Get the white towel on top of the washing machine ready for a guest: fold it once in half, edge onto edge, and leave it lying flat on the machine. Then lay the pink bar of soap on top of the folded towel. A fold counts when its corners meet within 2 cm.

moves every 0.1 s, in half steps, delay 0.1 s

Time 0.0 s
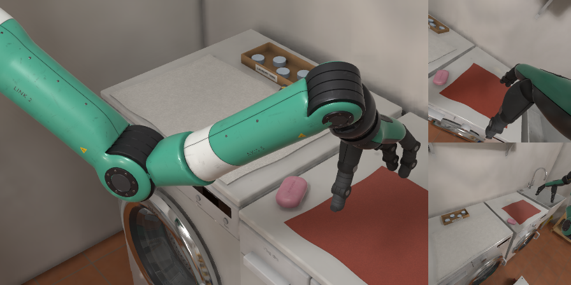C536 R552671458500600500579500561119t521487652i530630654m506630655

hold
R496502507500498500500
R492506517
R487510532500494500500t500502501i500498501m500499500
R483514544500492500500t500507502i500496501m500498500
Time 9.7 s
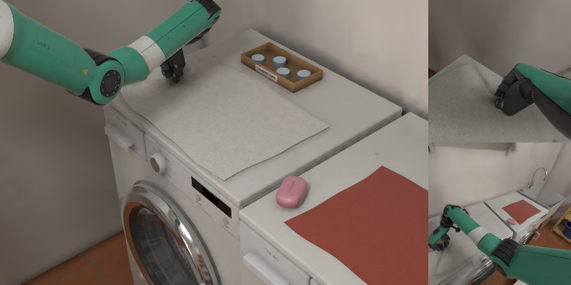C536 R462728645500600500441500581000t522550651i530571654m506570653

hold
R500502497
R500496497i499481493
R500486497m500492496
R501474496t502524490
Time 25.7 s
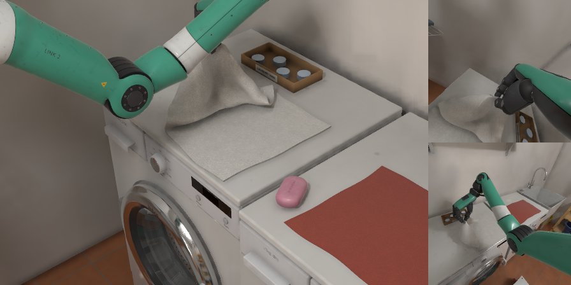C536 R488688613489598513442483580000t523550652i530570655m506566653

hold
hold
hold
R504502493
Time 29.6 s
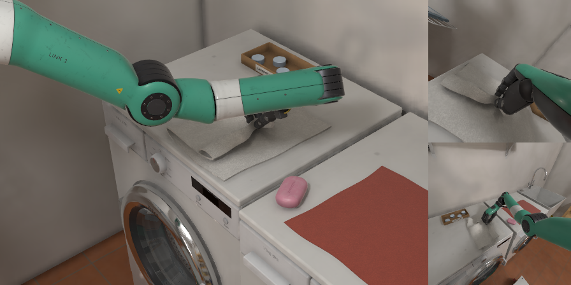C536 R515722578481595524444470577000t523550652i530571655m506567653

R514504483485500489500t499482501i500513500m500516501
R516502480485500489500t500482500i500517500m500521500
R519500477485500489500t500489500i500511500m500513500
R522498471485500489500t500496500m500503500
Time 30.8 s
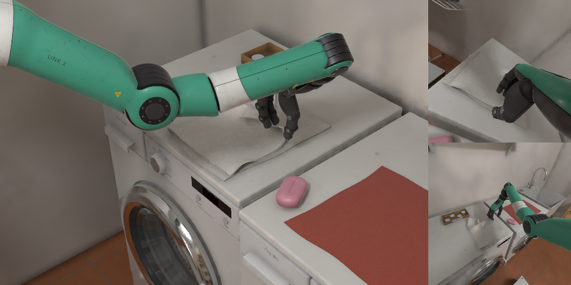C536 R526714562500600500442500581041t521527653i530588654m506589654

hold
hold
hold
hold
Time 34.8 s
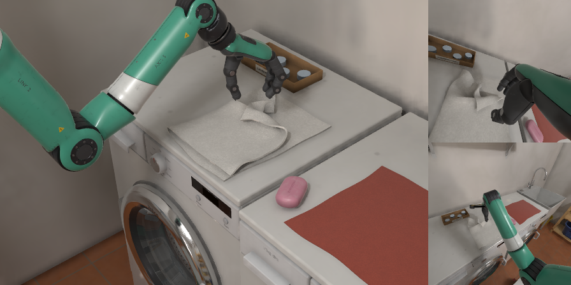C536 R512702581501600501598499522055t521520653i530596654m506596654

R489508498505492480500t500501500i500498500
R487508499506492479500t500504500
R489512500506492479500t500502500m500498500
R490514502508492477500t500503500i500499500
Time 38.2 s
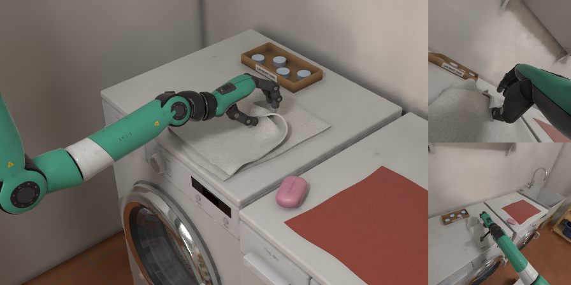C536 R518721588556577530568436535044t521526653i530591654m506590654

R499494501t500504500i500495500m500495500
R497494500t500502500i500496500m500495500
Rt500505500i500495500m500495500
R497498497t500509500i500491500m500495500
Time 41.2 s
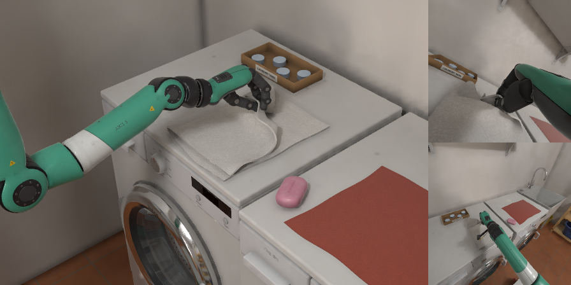C536 R515715589553581524574442533000t522549654i529565655m506563654

R508458532492516517500
R508464532494516519500
R510466534495516520500
R512468534495514520500
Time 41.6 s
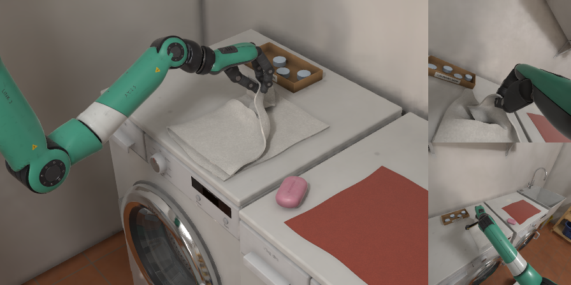C536 R516706596543589514585455526000t522549654i529566656m506563654

R514470532495514520500
R514474532495516517500
R514478532495514517500
R512482528496512516500
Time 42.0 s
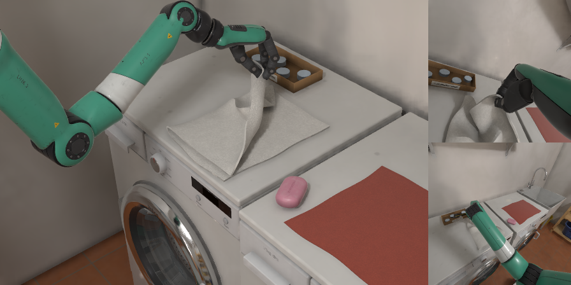C536 R519701603531595507593468517000t522550653i529566656m506562654

R510488518496508510500
R505494510499504504500
hold
R500498500
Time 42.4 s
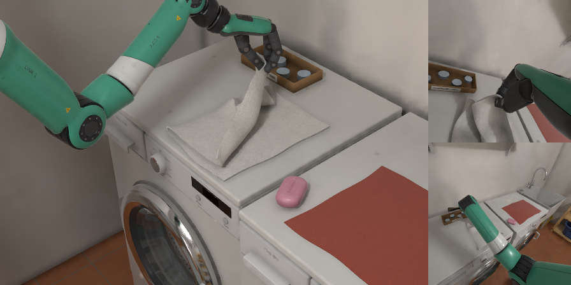C536 R520699606525597504596475512000t522550653i529566656m506562654

hold
hold
hold
hold
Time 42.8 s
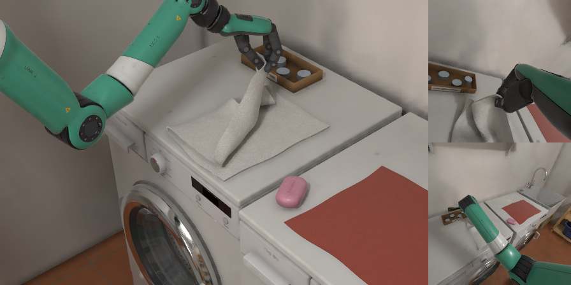C536 R520699606525597504596474512000t522550653i529566656m506562654

hold
hold
R511500502500502503500
R524502503499506507500
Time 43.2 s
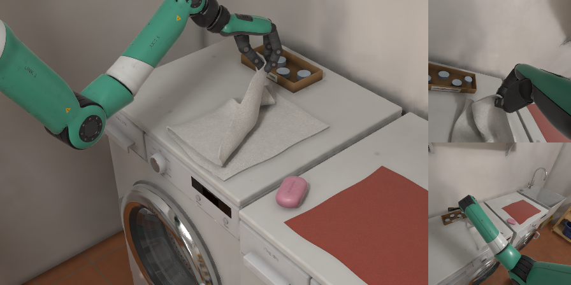C536 R521699606525597504596475512000t522550653i529566656m506562654

R535504500499512510500
R542506499500514511500
R545510499499514513500
R545512499499516513500
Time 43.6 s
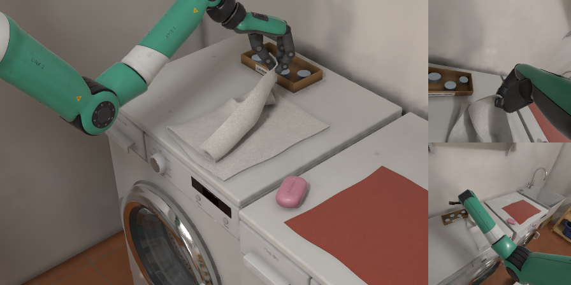C536 R529700606518598501598482504000t522550653i529566656m506562654

R544516492500516514500
R541522486502514513500
R539528482502514513500
R536530479502512513500
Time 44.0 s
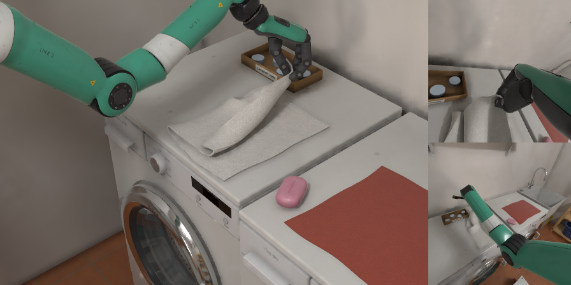C536 R538705604507600500599493492000t522550653i529566656m506562654

R529524481502510510500
R519516485500508506500t503530487
R510508493500504503500
hold
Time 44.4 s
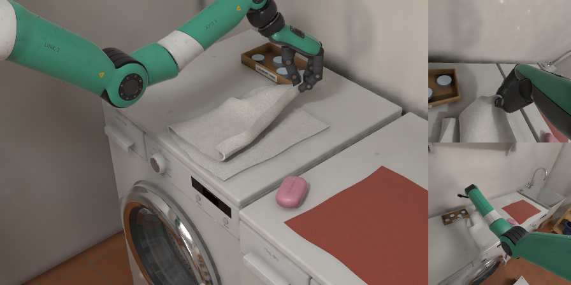C536 R543710600500600500599500485000t522550653i529566656m506562654

hold
hold
hold
hold
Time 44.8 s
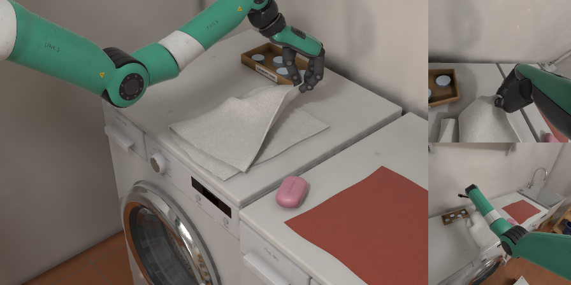C536 R543710600500600501599500485000t522550653i529566656m506562654

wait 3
R505502494499502501500
R511504485500504503500
R515510475502506504500
R517518470502508504500
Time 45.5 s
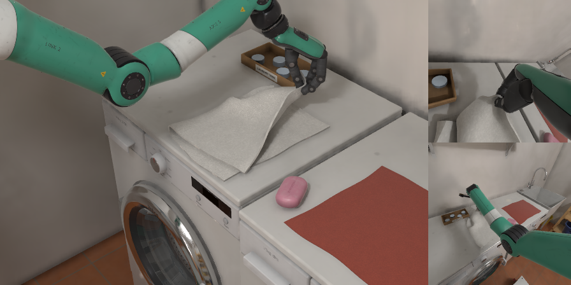C536 R545711598499600501599502483000t522550653i529566656m506562654

R517520470502510504500
R513522471502510504500
R509524476500508503500
R508528477499508504500
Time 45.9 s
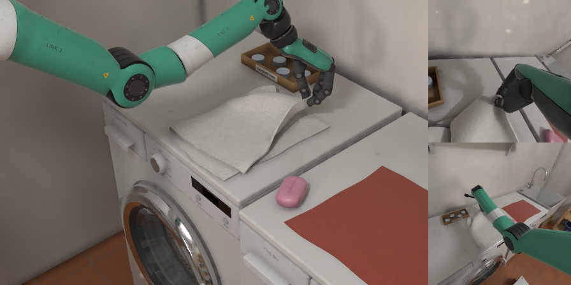C536 R548715592495600502597505476000t522550653i529566656m506562654

R506532479500508506500
R506532481502508504500
R504526487
R503516491501502501500
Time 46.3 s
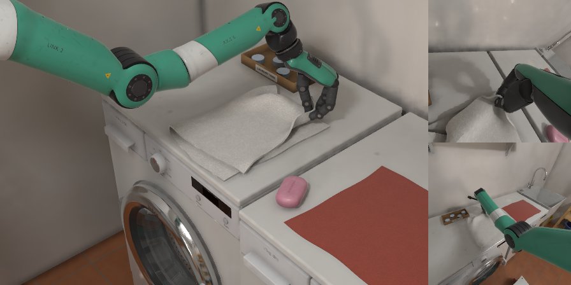C536 R549722587492600503595508471000t522550653i529566656m506562654

R500508494
R500502497500502500500
R500500500
hold
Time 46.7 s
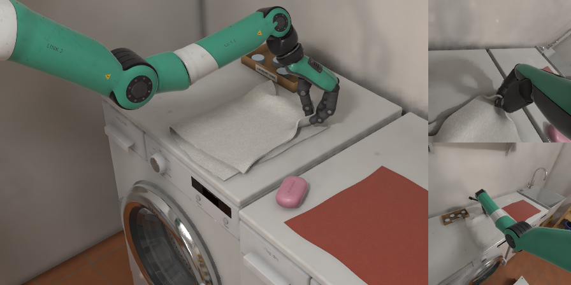C536 R549724586492600503595509470000t522550653i529566656m506562654

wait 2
R506500497t502526489i500481492m501493496
R513500495t501515495i501489496m501497498
R518500495t499498499i502506500m500508500
R521498495t499499500i501500499m500505500
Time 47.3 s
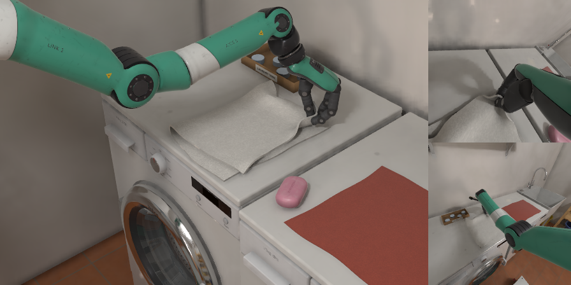C536 R551724586492600503595509470000t522550653i529567656m506563654

R524496492t498493500i500504498m500509500
R525490491t499495500i500501498m500505500
R524480492t499491499i500508498m500508500
R521468492t500486499i500511500m500510500
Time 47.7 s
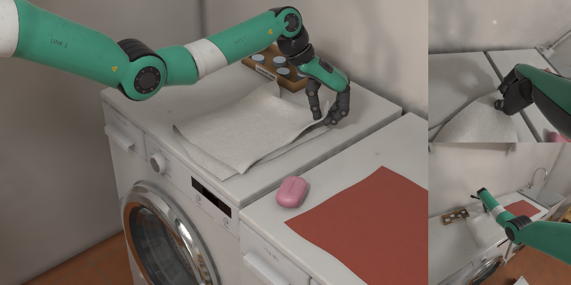C536 R556723584491600503595509470007t521544653i530571654m506572654

R511458494498494496500t500483499i500515501m500514500
R500452494497488492500t500484500i500515501m500515500
R489450495497484489500t500491501i500511501m500511501
R484454496497484489500m500506500
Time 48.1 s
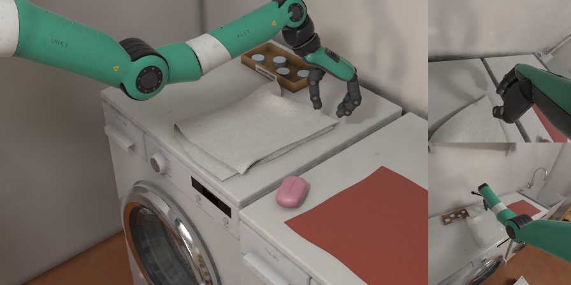C536 R558715583495600502596506474040t521527652i530587654m506587654

R487474499497490494500i500502500
R494492500
hold
hold
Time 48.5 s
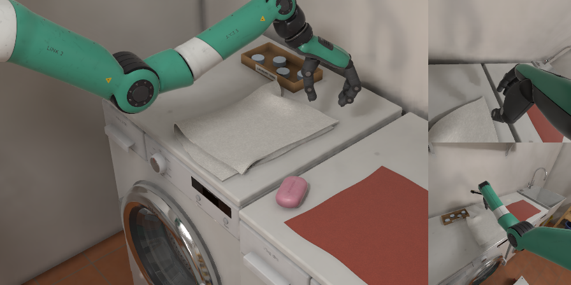C536 R556708582500600500598500481050t521523653i530593655m506593654

R493498493501496499500t501498500i500502500m500502500
R481496485500490497500
R469496474501486496500t500494500i500506500m500506500
R459498467500480494500t500498500i500502500m500502500
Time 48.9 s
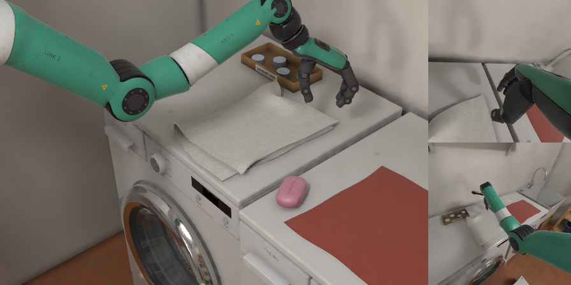C536 R554707580502600500599499487054t522521653i530595655m506595654

R452498463500478494500t500494500i500506500m500506500
R449498463500478494500t500498500i500502500m500502500
R452500461500476494500t500493500i500507500m500507500
R455502460500476494500t500498500i500502500m500501500
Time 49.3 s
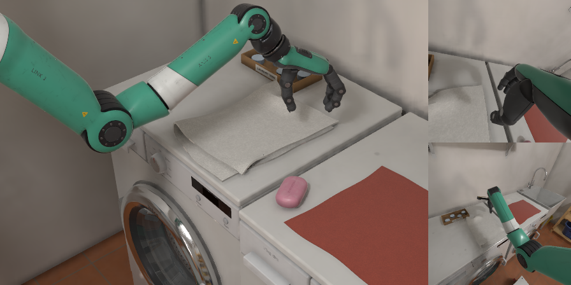C536 R543707572507600501600493503064t521516653i530600655m506600654

R456502459500478494500t500494500i500506500m500506500
R456504459500478494500t500498500i499502500m500502500
R458508458501478493500t500493500i499507500m500507500
R460510457503478494500t500497500i500502500m500502500
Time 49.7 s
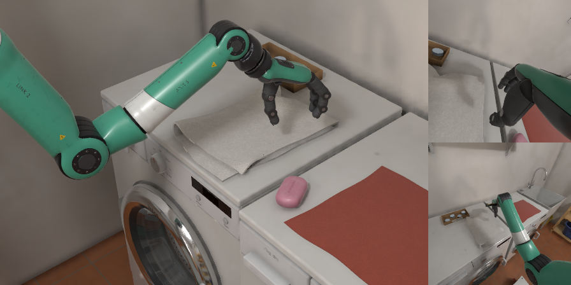C536 R534708563512599503597487521075t521511653i530606655m506606654

R459514459503480494500t500493500i500507500m500507500
R459518459503480494500t500497500i500503500m500503500
R459522459503480494500t500492500i500507500m500508500
R462524462503482494500t500496500i500503500m500503500
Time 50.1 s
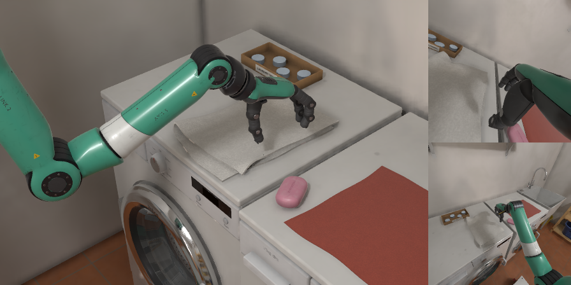C536 R525711554517598507591481536087t521504654i530612655m506612654

R471522470501486496500t500492500i500507500m500507500
R481516479501490496500t500489500i500511500m500511500
R490508490t501487498i500512499m500514500
Ri500508498
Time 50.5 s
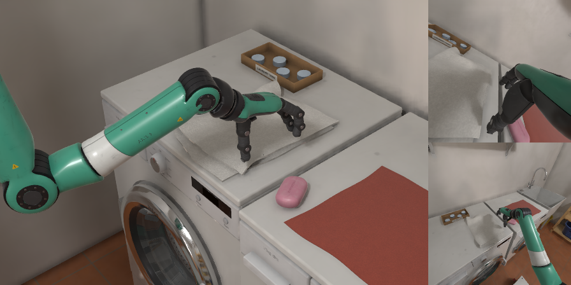C536 R519715548520597511586477545113t521491653i530625655m506623655

Ri500503499
hold
hold
hold
hold
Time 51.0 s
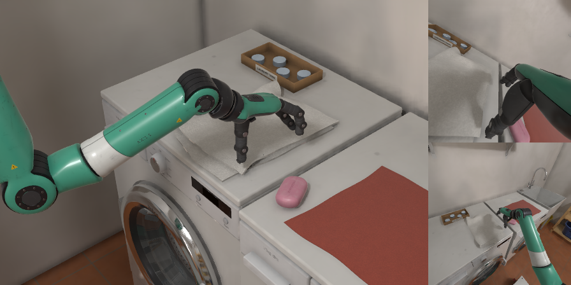C536 R519715548520597510587477545119t522486652i530629654m506630655

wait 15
R503512506
R505526513
R506530514
R506530511
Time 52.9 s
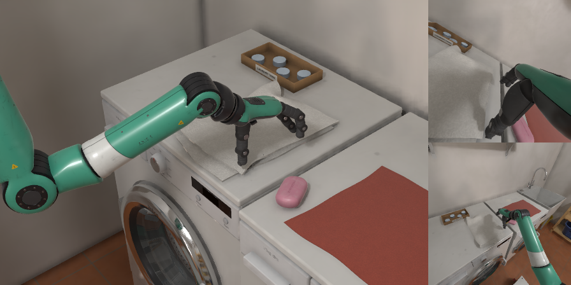C536 R519719550520597510587478545119t522486652i530629654m506630654

R503526508
R502520504
R501512501
R500508500
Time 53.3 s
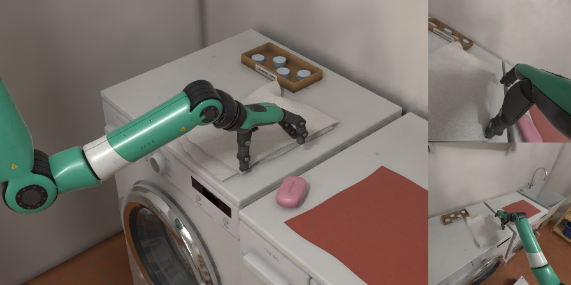C536 R520724551520597510587477545119t522486652i530629654m506630654

R497502497
R494500495
R491498492
R490498490
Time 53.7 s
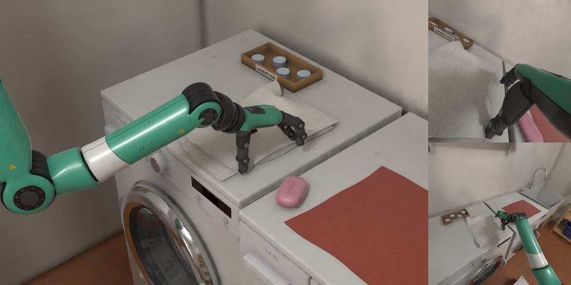C536 R519724551520597510587477545119t522486652i530629654m506630654

R490500490
R488500489
R487500491
R488500492
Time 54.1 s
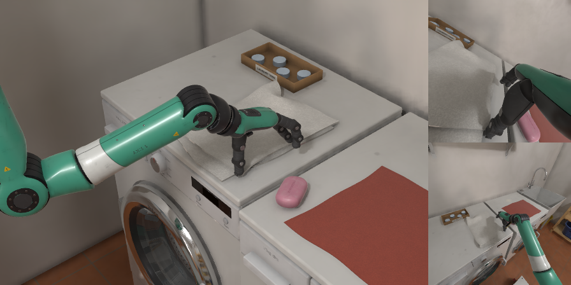C536 R517724548520597510587477545119t522486652i530629654m506630654

R493498496
hold
hold
hold
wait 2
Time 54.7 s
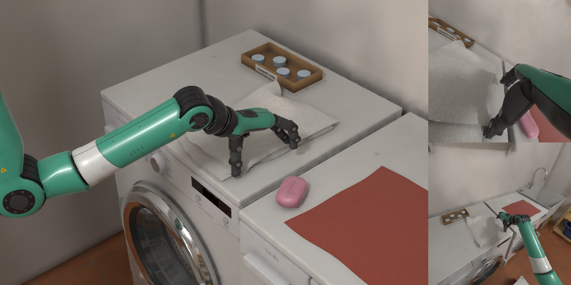C536 R516724547520597510587477545119t522486652i530629654m506630654

hold
R506494505
R512488511
R516490512
R517496514
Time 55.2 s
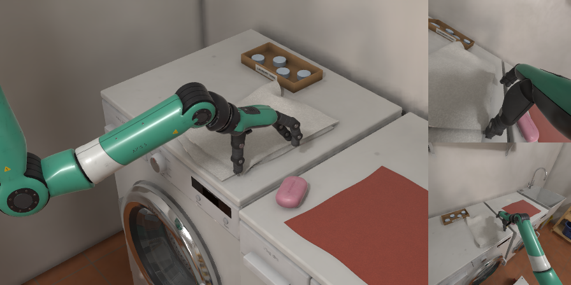C536 R517723549520597510587477545119t522486652i530629654m506630654

R515506511
R510514507
R504514501
R500514500
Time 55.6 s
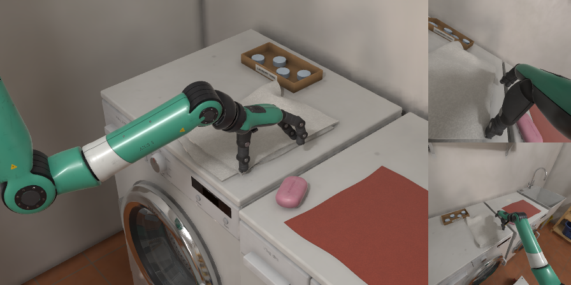C536 R520724551520597510587478545119t522486652i530629654m506630654

hold
Rt499500500
R500506500500500500500
hold
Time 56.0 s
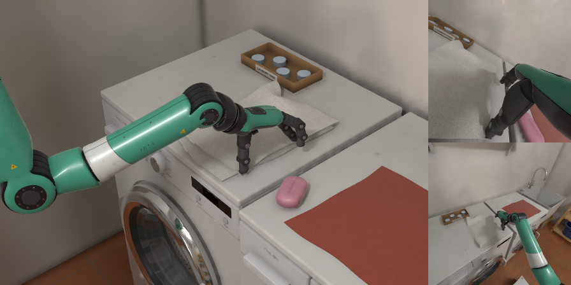C536 R520725551520598510587478545119t522486652i530629654m506630654

R499504499
Rt499501500
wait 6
Rt500502500
hold
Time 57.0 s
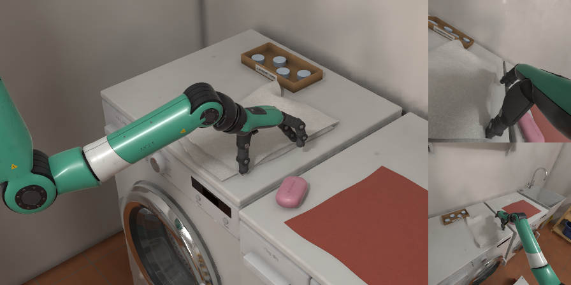C536 R520725551519598510587478544119t522486651i530629654m506630654

Rt500504500
Rt500505501
Rt500504501
Rt500504502
Rt500504501
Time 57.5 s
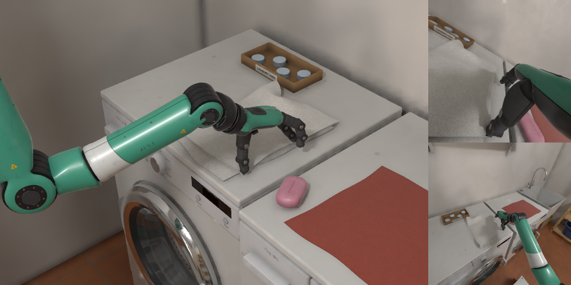C536 R520725551519598510587478545119t522489651i530629654m506630654

Rt500503501
R497504497t500502500
R494504495
R493502493
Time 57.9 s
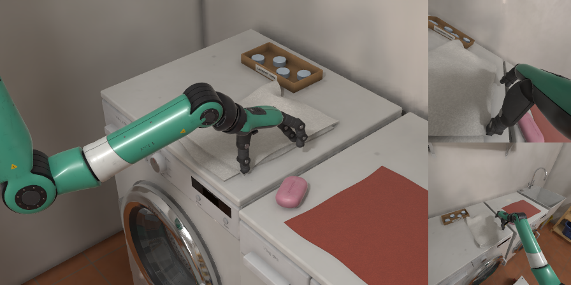C536 R520725551519598510587478545118t522491652i530629654m506630654

R493502493
R491504492
R491504492
R491504492
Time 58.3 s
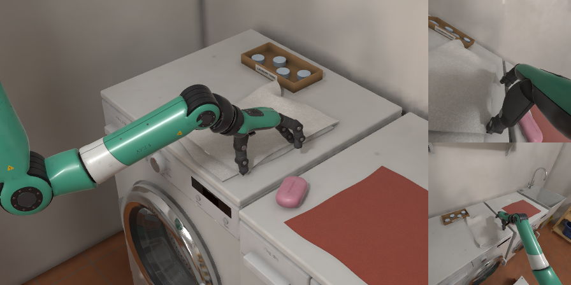C536 R518725549519598510587478544116t522493653i530629654m506630654

R488504492
R488504492
R491504495t500498500
hold
